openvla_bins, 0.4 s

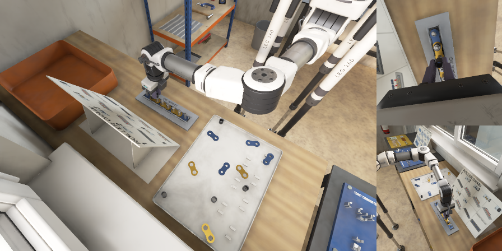R -141 -139 782, -13 43 89, 57 -70 42, 18. Base. Camera 1473, 0 -51 -86

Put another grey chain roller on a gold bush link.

129 131 132 128 128 128 0 128 128 128
